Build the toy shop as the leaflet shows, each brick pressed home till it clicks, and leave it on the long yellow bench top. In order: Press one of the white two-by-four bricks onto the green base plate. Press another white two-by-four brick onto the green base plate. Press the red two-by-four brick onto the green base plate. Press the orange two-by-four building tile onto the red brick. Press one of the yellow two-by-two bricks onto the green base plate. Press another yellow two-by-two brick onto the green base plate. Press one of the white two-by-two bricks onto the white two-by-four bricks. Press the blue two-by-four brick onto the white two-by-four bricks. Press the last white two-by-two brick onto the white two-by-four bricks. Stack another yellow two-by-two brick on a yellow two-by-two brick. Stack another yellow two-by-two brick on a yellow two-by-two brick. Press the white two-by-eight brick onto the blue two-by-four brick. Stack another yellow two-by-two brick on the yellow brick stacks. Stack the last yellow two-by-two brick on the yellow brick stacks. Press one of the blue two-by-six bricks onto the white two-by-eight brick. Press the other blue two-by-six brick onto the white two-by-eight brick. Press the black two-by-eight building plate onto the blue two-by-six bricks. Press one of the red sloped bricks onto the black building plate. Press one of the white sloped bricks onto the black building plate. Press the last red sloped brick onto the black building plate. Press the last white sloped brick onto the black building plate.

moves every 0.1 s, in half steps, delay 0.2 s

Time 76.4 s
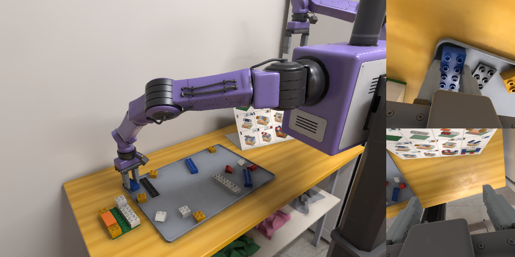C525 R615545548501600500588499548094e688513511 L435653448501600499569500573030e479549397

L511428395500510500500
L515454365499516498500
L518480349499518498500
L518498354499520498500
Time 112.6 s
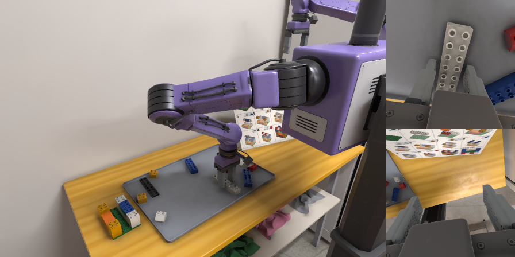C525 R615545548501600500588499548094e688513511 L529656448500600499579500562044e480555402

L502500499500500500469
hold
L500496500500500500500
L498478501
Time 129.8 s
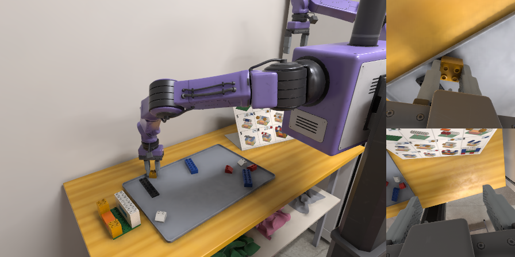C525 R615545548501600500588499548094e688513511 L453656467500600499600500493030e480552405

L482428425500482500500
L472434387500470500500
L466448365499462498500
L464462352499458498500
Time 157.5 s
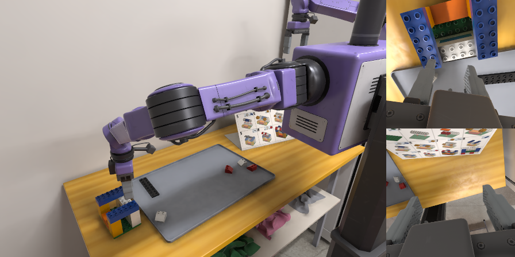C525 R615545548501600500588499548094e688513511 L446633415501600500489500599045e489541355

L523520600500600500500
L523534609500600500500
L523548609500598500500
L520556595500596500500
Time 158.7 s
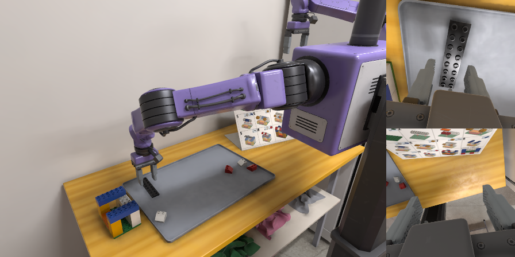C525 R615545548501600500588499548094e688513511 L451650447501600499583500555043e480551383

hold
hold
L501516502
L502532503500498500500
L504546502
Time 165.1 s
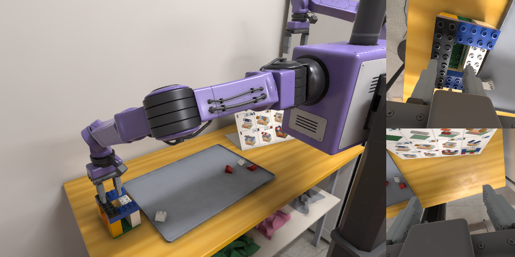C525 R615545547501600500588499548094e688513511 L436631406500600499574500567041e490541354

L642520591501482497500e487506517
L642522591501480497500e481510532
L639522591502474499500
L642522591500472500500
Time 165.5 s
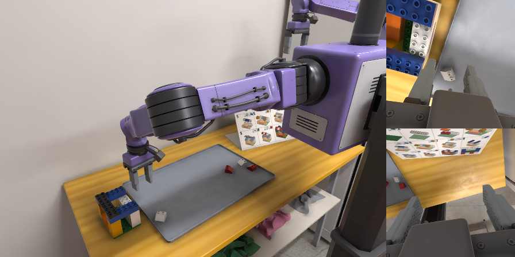C525 R615545548501600500588499548094e688513511 L457633420500600499568501574045e489541354

L642522591500472500500
L642524591502474499503
L640524592502476499500
L642524591502476499496e475542609
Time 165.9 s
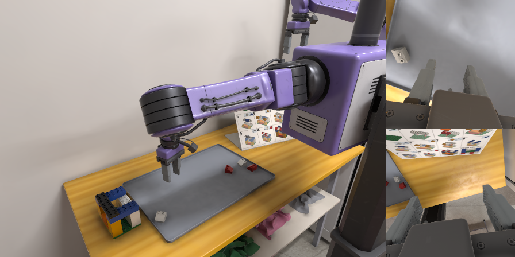C525 R615545547501600500588499548094e688513511 L484637438500600499554501584045e483545367

L640522592500476500500
L640520592501476497500
L639520593502476499500
L635526591502476499500e519548641
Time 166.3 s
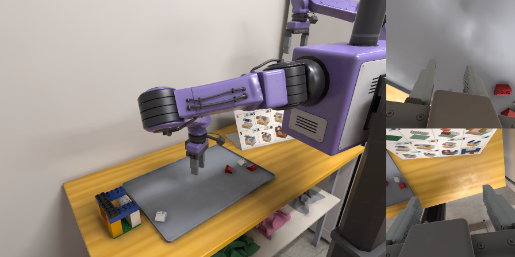C525 R615545547501600500588499548094e688513511 L508641454500600499542501591043e479553388

L627532584502476499500e533554633
L600540565502482499500
L569542544
L534532520
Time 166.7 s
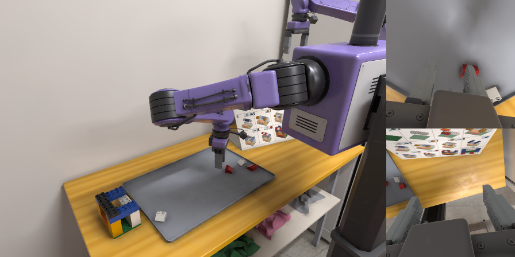C525 R615545548501600500588499548094e688513511 L528645467501600499530501595043e482559406

L511518507
hold
hold
hold
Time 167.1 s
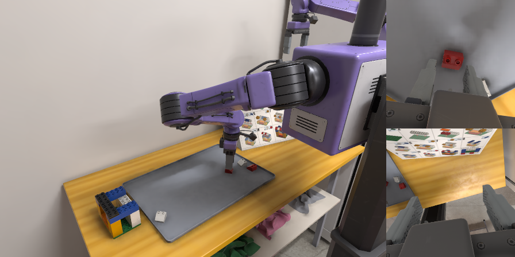C525 R615545548501600500588499548094e688513511 L537651473501600500526500597043e486564416

L499512503500502500500
L499526505500504500500
L500534504
L499532503
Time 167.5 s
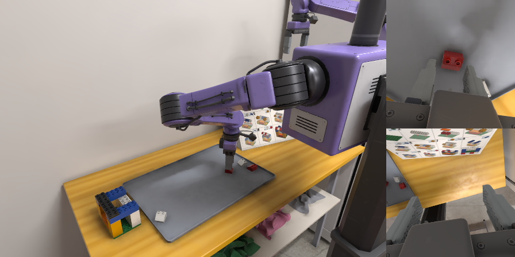C525 R615545548501600500588499548094e688513511 L537652473501600500526500596043e486565416

L500520500
L500510500500500500460
L500502500500500500460
L500500500500500500467
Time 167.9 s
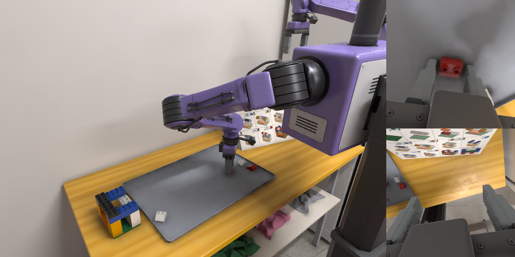C525 R615545548501600500588499548094e688513511 L537657474501600500528500596043e487566417

hold
L500496500
L499478498
L493454495500502500500e488484484
L466438480500512500500
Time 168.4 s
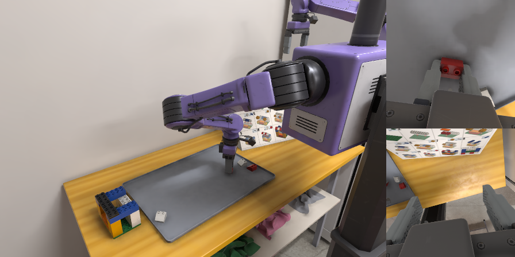C525 R615545548501600500588499548094e688513511 L537657474501600500528500596030e487566417

L435438463500524500500
L402448445500548500500
L383460436498568501500e469454389
L370470429498578501500e479458378
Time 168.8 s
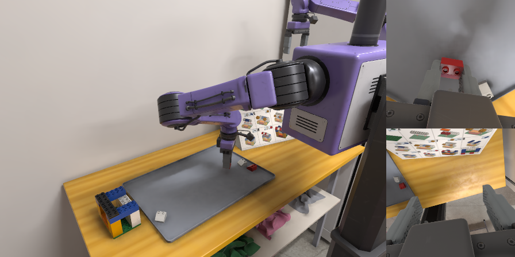C525 R615545548501600500588499548094e688513511 L530647470501600500536499593030e482559407

L362476424498580501500e490460377
L360476424498578501500e498456379
L359476422498578501500e507460388
L360474424498578501500e514466400
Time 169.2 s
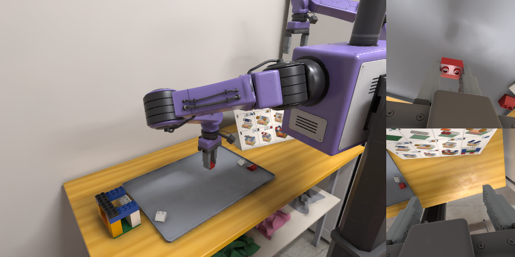C525 R615545548501600500588499548094e688513511 L508641458501600500572499569030e479552386

L357476423498580501500
L355476424500584500500
L356476426500588500500
L359478426500592500500
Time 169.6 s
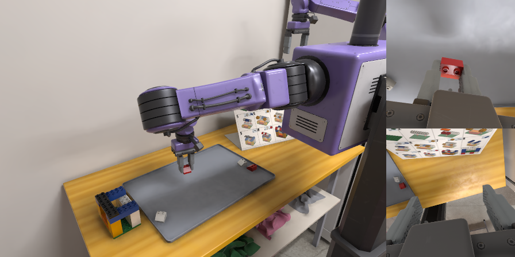C525 R615545547501600500588499548094e688513511 L483637445501600499596500529030e482546369

L362478427499592503500
L361480425499582503500
L360480424499568503500
L357480423500560500500
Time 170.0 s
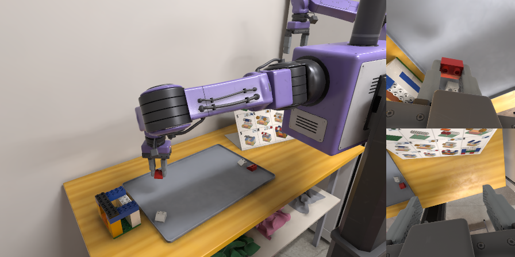C525 R615545548501600500588499548094e688513511 L458633433500600499597499477030e485543362

L357480423500560500500
L365486430501568502500
L381496437499570503500
L410514452499554503500
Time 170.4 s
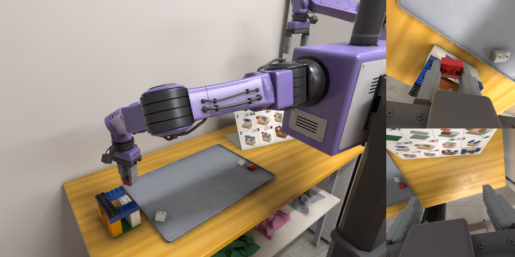C525 R615545547501600500588499548094e688513511 L434630420501600499582499443030e485543362

L437526467
L467524482
hold
hold
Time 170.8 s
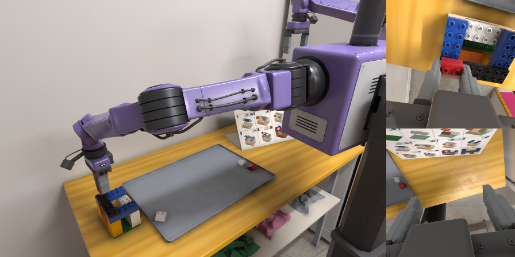C525 R615545547501600500588499548094e688513511 L419632412500600499563499423030e483545368

hold
hold
hold
L501504502
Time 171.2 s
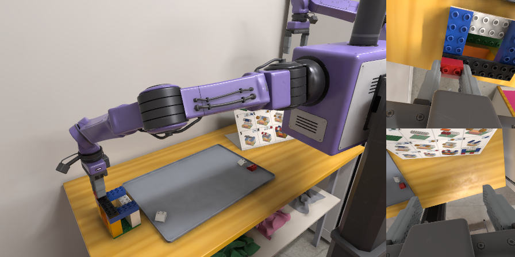C525 R615545547501600500588499548094e688513511 L418633411499600499563500422030e483545368

L501506502
hold
L501504502
L501504502
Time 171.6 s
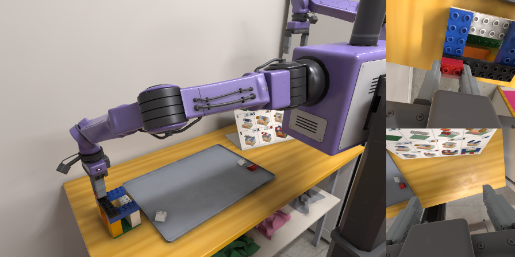C525 R615545548501600500588499548094e688513511 L418634412499600499563500422030e482545368

L503506501
hold
hold
L500502500
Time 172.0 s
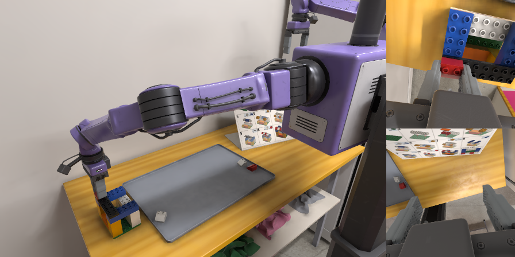C525 R615545548501600500588499548094e688513511 L418635412499600499563500422030e482545369

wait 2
L500508500
L500514500
L500520500
L500522500
L500518500
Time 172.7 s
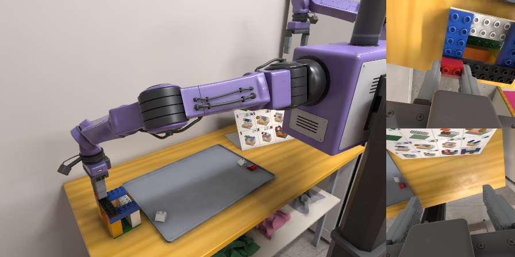C525 R616545547501600500588499548094e688513511 L418635412499600499563500422030e482545369

hold
L500510500
L500504500
L500502500
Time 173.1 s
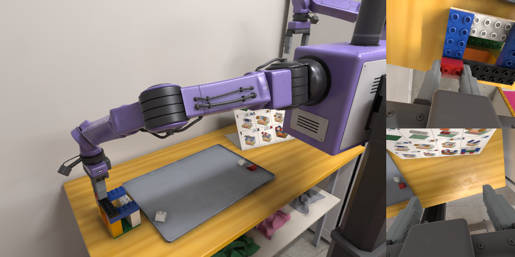C525 R616545547501600500588499548094e688513511 L418635412499600499563500422030e482546370

hold
hold
hold
L500502500500500500514
L500502500500500500510
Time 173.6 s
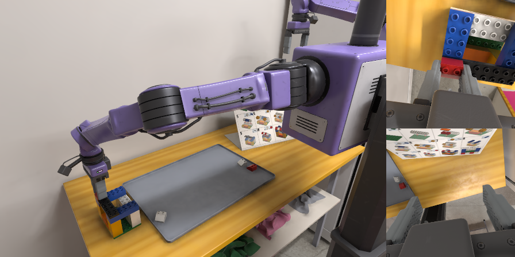C525 R615545547501600500588499548094e688513511 L418635412499600499563500422030e482546369

hold
hold
L502486499
L504464500
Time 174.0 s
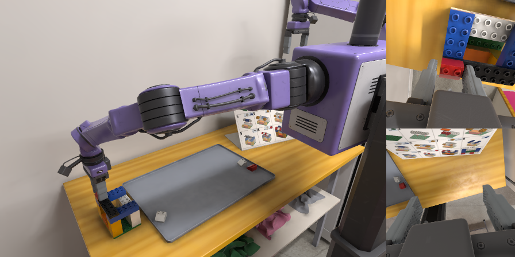C525 R615545548501600500588499548094e688513511 L418636412499600499563500422040e482546369

L527450515500494500500
L565450537500482500500
L605464559500472500500
L630482571500466500500
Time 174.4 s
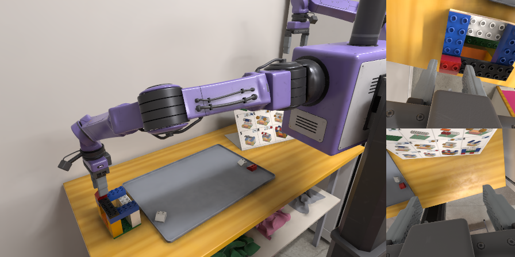C525 R615545547502600500588499548094e688513511 L422629414499600499566500424040e484544364

L640498576501468497500
L642512580501472497500
L642518580501470497504
L645522581499464498500
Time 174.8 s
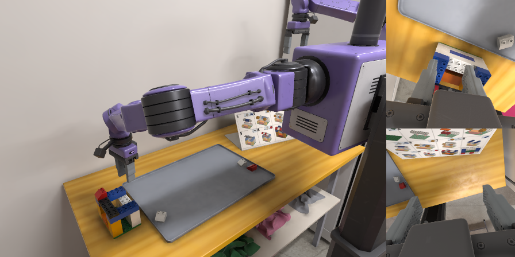C525 R615545548501600500588499548094e688513511 L444627426499600499578501438040e486543359

L646522578499456498500
L646522578501452497500
L643522577502452499500
L640522579502454499500e479522572
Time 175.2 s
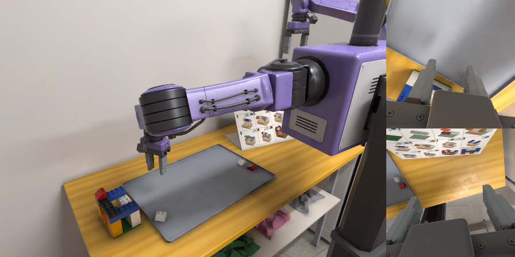C525 R615545548501600500588499548094e688513511 L469631439499600498591500458044e484544365

L640524579500456500503e479532584
L641526581501458497500
L642526580501460497496
L640526579502460499500
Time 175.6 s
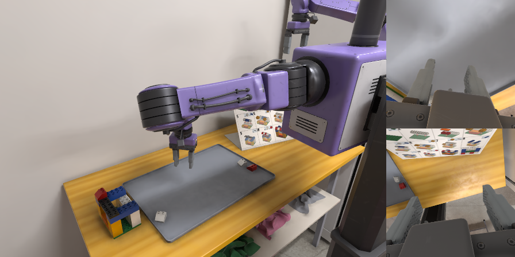C525 R615545547501600500588499548094e688513511 L493635453499600498599500483047e480548378

L640524576500460500500e504542624
L639522577500460500500
L641522578502460499500
L641524578502458499500e541540636
